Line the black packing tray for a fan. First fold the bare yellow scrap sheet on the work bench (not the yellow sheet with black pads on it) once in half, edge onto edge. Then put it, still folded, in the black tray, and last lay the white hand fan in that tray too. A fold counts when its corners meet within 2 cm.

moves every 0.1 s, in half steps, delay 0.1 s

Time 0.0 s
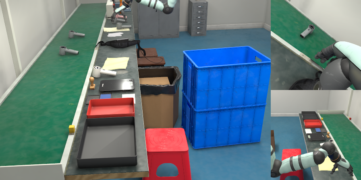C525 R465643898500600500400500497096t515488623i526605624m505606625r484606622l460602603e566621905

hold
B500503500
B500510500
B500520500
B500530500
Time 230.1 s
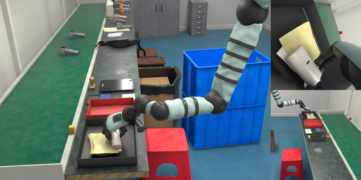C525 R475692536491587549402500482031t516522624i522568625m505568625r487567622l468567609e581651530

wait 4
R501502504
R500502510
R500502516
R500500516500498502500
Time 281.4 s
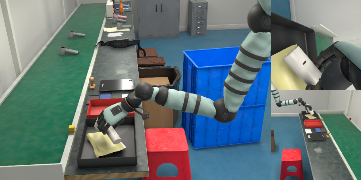C525 R470679529467583546419500441032t515523624i523570625m505570625r487568621l468568609e586653516

R501498471l498499500 B499485500
R501500469l498499500 B500485500
R502498467l498499500 B500485500
R499498469l498499500 B500484500
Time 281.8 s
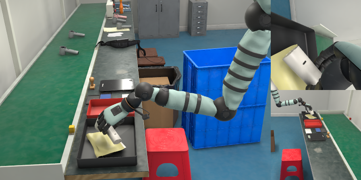C525 R470679529467583546419500441032t515523624i523570625m505570625r487568621l468568609e587654520

R502500467l498499500 B500484500
R502500467l498499500 B500484500
R502498467l498499500 B500483500
R502500467l498499500 B500483500
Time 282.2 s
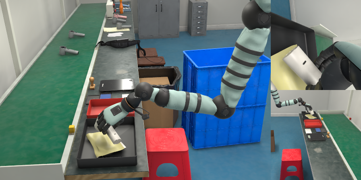C525 R470679529467582546419500441032t515523624i523570625m505570625r487568621l468568609e587654524

R500498467l498499500 B499483500
R500498465l498499500 B499483500
R502500466l498499500 B500483500
R500500465l498499500 B500483500
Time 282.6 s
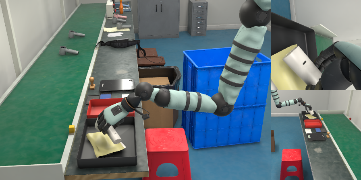C525 R470679530467583546419500441032t515523624i523570625m505570625r487568621l468568609e587654530

R500498465l498499500 B500483500
R502498466l498499500 B500483500
R500498465l498499500 B500483500
R500498465l498499500 B499483500
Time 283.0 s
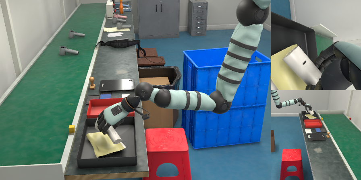C525 R470679530467582546419500441032t515523624i523570625m505570625r487568621l468568609e586653534

R502500467l498499500 B499482500
R502502467l498499500 B500482500
R500500467l498499500 B500483499
R500498465l498499500 B500483499
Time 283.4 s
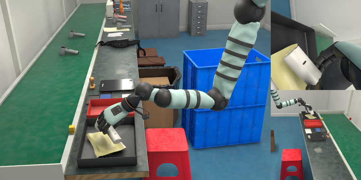C525 R470679530467582546419500441032t515523624i523570625m505570625r487568621l468568609e584653539

R502498466l498499500 B500483500
R502498467l498499500 B500484501
R500498465l498499500 B500484500
R502500466l498499500 B500484500
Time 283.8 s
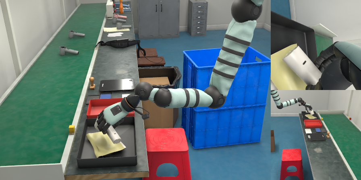C525 R470679530467582546419500441032t515523624i523570625m505570625r487568621l468568609e582652544

R501500469l498499500 B499484500
R501500469l498499500 B499484500
R501498469l498499500 B500484500
R499498471l498499500 B500485500
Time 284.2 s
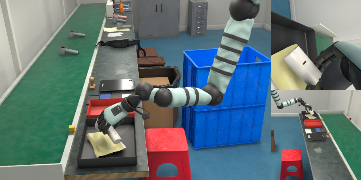C525 R470679530467582546419500441032t515523624i523570625m505570625r487568621l468568609e581651547

R499498469l498499500 B500485500
R503500470l498499500 B500486500
R502500474l498499500 B500486500
R501500471l498499500 B500486500
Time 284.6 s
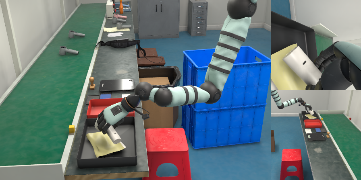C525 R470679530467582546419500441032t515523624i523570625m505570625r487568621l468568609e579650551

R500498473l498499500 B500487500
R500498475l498499500 B500487500
R500500475l498499500 B499488500
R502500476l498499500 B499488500
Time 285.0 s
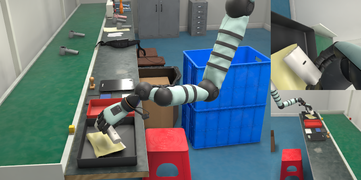C525 R469679530467582546419500441032t515523624i523570625m505570625r487568621l468568609e577649554

R502498476i499484495l498499500 B500489500
R499498479l498499500 B500489500
R499498479l498499500 B500490500
R503500480i499484496l498499500 B500490500
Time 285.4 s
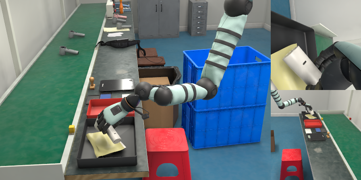C525 R469679530467582546419500441032t515523624i523570625m505570625r487568621l468568609e576648556

R500500482i499484496l498499500 B500491500
R500498484i499484496l498499500 B500491500
R500498484l498499500 B500492500
R501500486l498499500 B500493500
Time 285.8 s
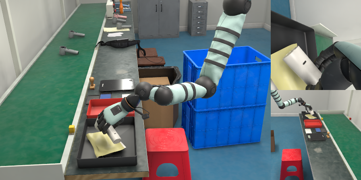C525 R470679530467582546419500441032t515523624i523570625m505570625r487568621l468568609e575647558

R501500486t501529490l498499500 B500494500
R501498486l498499500 B500494500
R500498490l498499500 B500494500
R500498492i499484496l498499500 B500495500
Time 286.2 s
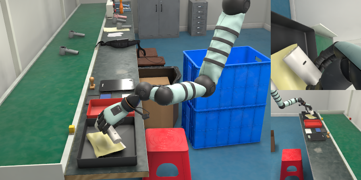C525 R470679530467582546419500441032t515523624i523570625m505570625r487568621l468568609e575646559

R500500492i499484496r500496499l498499500 B500496500
R498498491l498499500 B500496500
R499498494l498499500
Rl498499500 B500498500
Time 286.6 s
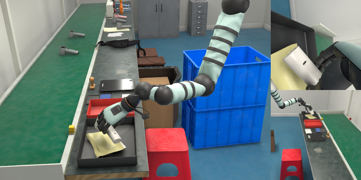C525 R469679530467582546419500441032t515523624i523570625m505570625r487568621l468568609e574645560

R501500494l498499500
Rl498499500 B500499500
Rl498499500
Rt502529491l498499500
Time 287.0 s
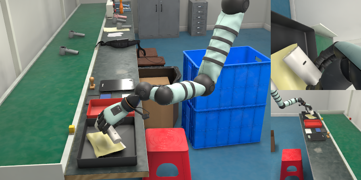C525 R470679530467582546419500441032t515523624i523570625m505570625r487568621l468568609e574645560

Rl498499500
Rl498499500
Rl498499500
Rl497499500
Rl497499500
Rl497499500
Rl497499500
Rl497499500
R500500498500496500500l497499500
R499500496500488498500l497499500
R497500495499480498500r500496499l497498500
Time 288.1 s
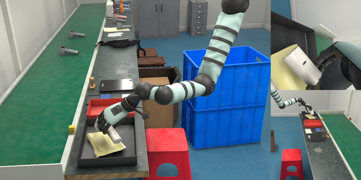C525 R470679530466583545421500439032t515523624i523570625m505570625r487568621l467568609e574645561

R496500493497472495500r500496499l497498500
R496502491499466496500r500496499l497499500
R495502488499464496500t503530491r500496499l497499500
R496502489497464495500r500496499l497499500
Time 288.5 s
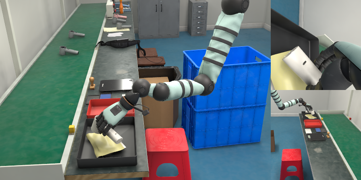C525 R468679527459584536436502423032t515523624i523570625m505570625r487568621l467568609e575648566

R496502491497464495500r500496499l497499500
R496502491497464495500i499484495r500496499l497499500
R495500488497466495500i499484495r500496499l497499500
R495500488497466493500i499484495r500496499l497499500
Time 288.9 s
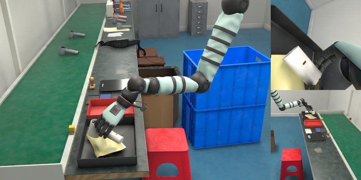C525 R467680525454586524459503409032t515523624i523570625m505570625r487568621l467568609e572648573

R495502488497464493500i499484496r500496499l497499500
R494502490496462493500i499484496r500496499l497499500
R494502490496462493500i499484496r500496499l497499500
R492502490497464493500r500496499l497499500
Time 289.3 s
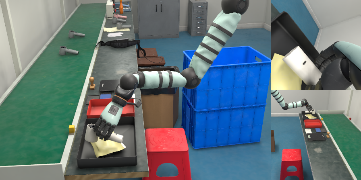C525 R466680522454588510485503401032t515523624i523570625m505570625r487568621l468568609e562643577

R493502488497464493500i499484495r500496499l497499500
R492502490497464493500i499484495r500496499l497499500
R492502490497464493500r500496499l497499500
R492502490497464493500i499484496r500496499l497499500
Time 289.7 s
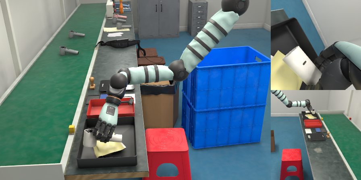C525 R465681519457590496513502401032t515523624i523570625m505570625r487568621l468568609e549634578

R494504492497470493500i499484496r500496499l497499500
R494508492499480494500i499484496r500496499l497499500
R495516495501490494500i499484496r500496499l497499500
R493522494501496494500i499484496r500496499l497499500
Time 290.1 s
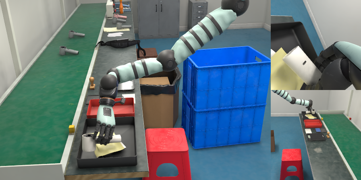C525 R464683517463592488532500405032t515523624i523570625m505570625r487568621l468568609e536621578

R497524497501500494500i499484495r500496499l497499500
R498518500i499484495r500496499l497499500
R504516501i499484495r500496499l497499500
R506514501i499484496r500496499l497499500
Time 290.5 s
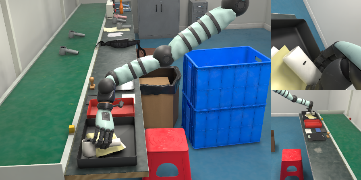C525 R463688517466593488532500405032t515523624i523570625m505570625r487568621l468568609e532615576

R506512501i499484496r500496499l497499500
R503508503i499484496r500496499l497499500
R503508503i499484496r500496499l497499500
R503508503i499484496r500496499l497499500
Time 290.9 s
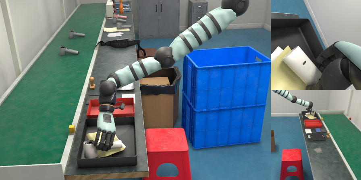C525 R464691517466593488532500405032t515523624i523570625m505570625r487568621l468568609e533617577

R504506501i499484495r500496499l497499500
Ri499484495l497499500
Ri499484495l497499500
Rt502530490r500497499l497499500
